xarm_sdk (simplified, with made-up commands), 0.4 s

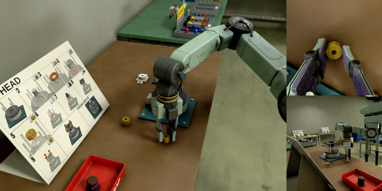R 608 39 31, 0 0 -100, 78 63 0, 26. Base. Camera 451 714 643, 28 -79 -55, -95 -32 -1
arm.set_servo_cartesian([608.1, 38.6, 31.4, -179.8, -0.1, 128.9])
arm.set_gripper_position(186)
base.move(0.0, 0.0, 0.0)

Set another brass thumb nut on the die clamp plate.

arm.set_servo_cartesian([607.8, 38.8, 60.8, -179.8, 0.0, 128.9])
arm.set_gripper_position(129)
base.move(-0.1, 0.0, 0.0)
